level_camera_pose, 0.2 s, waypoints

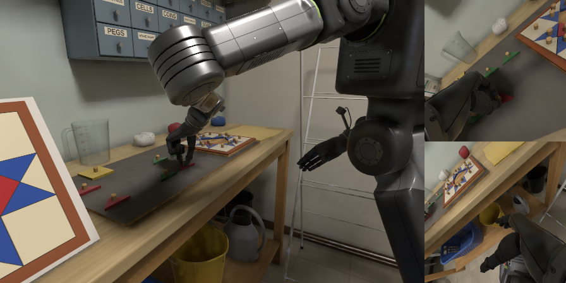R 355 313 862, -71 45 -54, -36 42 83, 96, tips 15 -12 123, 21 106 124, 4 106 125, -13 107 122, -28 104 102. L -94 271 770, 0 100 0, 85 0 -53, 0, tips 15 -36 125, 16 -59 125, 7 -44 70, -10 -40 62, -21 -39 56. Base. Camera 305, 0 26 97, 100 1 0
R589578465429545446464542583096t500500500i500500500m500500500r500500500l500500500 L477568442500600500585500447000t500500500i500500500m500500500r500500500l500500500 B500500500

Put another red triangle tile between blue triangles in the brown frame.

L477565443500600500585500447000t501495498i501505499r500500499l500499499
